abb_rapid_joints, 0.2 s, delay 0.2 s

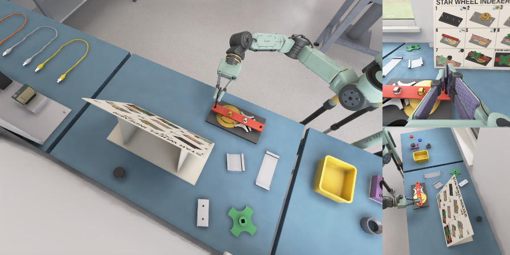R joints 68 78 -69 98 -54 59 -44, 797 13 118, 36 86 -36, 92 -39 -1, 4. Torso joints 573. Base. Camera 908 441 776, -1 -40 -92, -100 -2 2
MoveAbsJ [67.8,77.8,-69.3,98.3,-54.3,58.5,-44.4], vmax, fine, tool0;
g_MoveTo 3.8;
Set_torso [572.9];
Set_base [0.0,0.0,0.0];

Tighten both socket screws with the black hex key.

MoveAbsJ [60.9,77.3,-66.2,86.3,-47.7,72.0,-55.9], vmax, fine, tool0;
g_MoveTo 0.3;
